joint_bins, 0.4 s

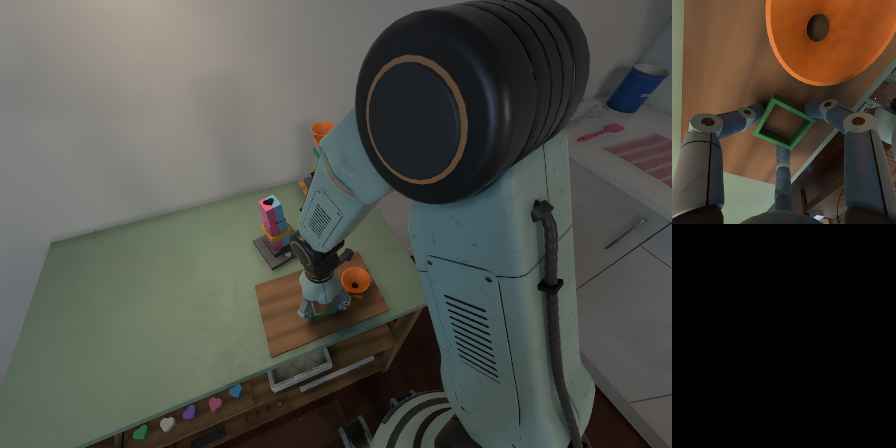R joints -16 19 132 -6 22 -153, 326 100 27, 0 0 -100, -100 10 0, 55, tips 0 -34 146, 33 16 146, -33 17 146. Torso joints 280. Base. Camera 44 181 667, 60 -25 -76, -38 -92 0

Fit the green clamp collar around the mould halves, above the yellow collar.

127 114 126 131 144 125 73 128 128 128 128 128 128 128 128 128 128 128 128 128
